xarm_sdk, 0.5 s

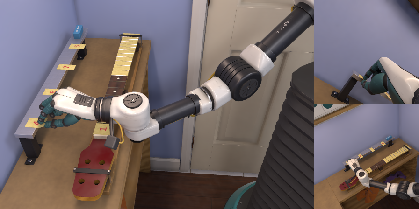R 769 -325 86, 65 -45 -62, 51 -35 79, 0, tips 15 39 124, 16 53 125, 7 43 72, -10 40 65, -21 39 58. Base. Camera 800 279 617, -37 -65 -66, -87 50 0
arm.set_servo_cartesian([769.0, -324.5, 86.5, 128.1, 0.0, 55.4])
arm.set_gripper_position(0)
arm.move_thumb(15.2, 38.5, 123.5)
arm.move_index(16.4, 53.0, 125.4)
arm.move_middle(6.6, 43.3, 72.4)
arm.move_ring(-9.7, 40.4, 64.5)
arm.move_little(-21.1, 39.3, 58.1)
base.move(0.0, 0.0, 0.0)

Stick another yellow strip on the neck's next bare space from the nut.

arm.set_servo_cartesian([773.8, -328.2, 100.0, 128.1, 0.0, 55.4])
arm.move_thumb(15.2, 40.5, 123.1)
arm.move_index(16.4, 48.9, 124.4)
arm.move_middle(6.6, 43.3, 68.5)
arm.move_ring(-9.7, 40.4, 61.5)
arm.move_little(-21.1, 39.9, 55.4)
base.move(0.1, -0.1, 0.0)
